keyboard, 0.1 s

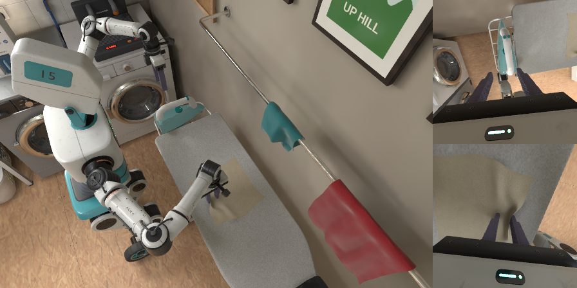R -19 1176 497, 1 100 0, -85 1 -53, 30. L -257 950 970, 5 99 -9, 47 -10 -88, 69. Camera 2069, 0 83 55, 100 0 0

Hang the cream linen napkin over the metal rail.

R> x10
